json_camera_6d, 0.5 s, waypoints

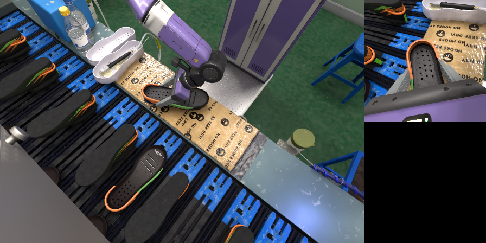R -81 -104 759, -67 23 71, 13 -90 42, 76. Camera 684, 4 -42 -91
{"arm": {"position": [-0.081, -0.104, 0.759], "rotation": [-0.734, -0.370, -0.569, 0.129, -0.899, 0.419], "gripper": 0.076}}

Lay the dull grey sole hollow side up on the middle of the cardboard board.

{"arm": {"position": [-0.081, -0.099, 0.772], "rotation": [-0.738, -0.368, -0.566, 0.127, -0.899, 0.418], "gripper": 0.066}}
